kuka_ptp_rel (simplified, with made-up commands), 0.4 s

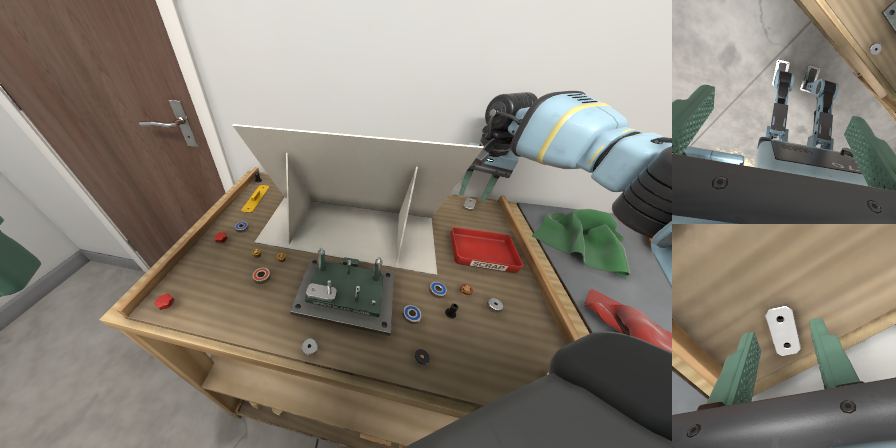R joints 123 54 -95 50 -87 91 -132, 590 -560 923, 0 0 -100, 80 61 0, 43. L joints 150 38 -68 113 132 -114 90, 327 161 1198, 0 0 -100, 0 -100 0, 110. Torso joints 380. Base. Camera 203 -28 1290, 71 -25 -66, -33 -94 0

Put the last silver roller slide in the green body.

R: PTP_REL {A1 -3.28, A2 0.66, A3 0.06, A4 1.06, A5 0.15, A6 -3.26, A7 0.63}
L: PTP_REL {A1 0.01, A2 0.07, A3 0.03, A4 0.06, A5 0.03, A6 0.00, A7 0.01}
